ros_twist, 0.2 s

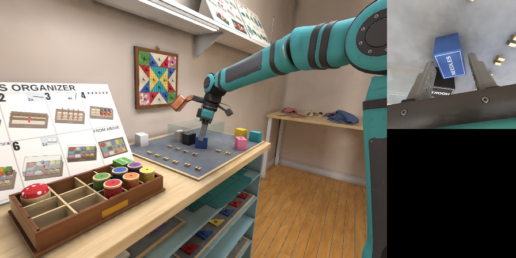R 563 -477 909, 21 2 -98, -12 99 0, 52. Camera 365 355 1136, 27 -94 -22, -96 -28 4

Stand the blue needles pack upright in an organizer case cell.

twist: {linear: {x: 0.001, y: -0.002, z: 0.003}, angular: {x: 0.00, y: 0.00, z: 0.00}}
gripper: {position: 0.029}
